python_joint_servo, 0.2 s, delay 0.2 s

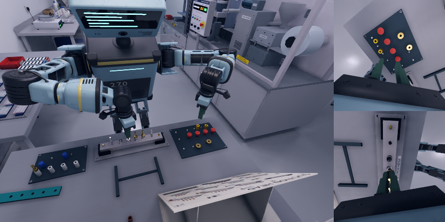R joints 129 22 -102 112 -82 79 -17, 418 -49 95, 0 0 -100, -97 -26 0, 7. L joints 134 66 -99 118 -81 92 -83, 433 319 152, 0 0 -100, 71 -70 0, 32. Torso joints 408. Base. Camera 947 -57 657, -73 27 -63, 30 95 6
right.servo_j([2.244, 0.385, -1.788, 1.952, -1.437, 1.373, -0.297])
right.gripper.move(0.007)
left.servo_j([2.335, 1.146, -1.736, 2.062, -1.409, 1.612, -1.443])
left.gripper.move(0.032)
torso.move(0.408)
base.move(0.000, 0.000, 0.000)

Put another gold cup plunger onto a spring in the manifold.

right.servo_j([2.225, 0.383, -1.801, 1.951, -1.463, 1.359, -0.293])
right.gripper.move(0.000)
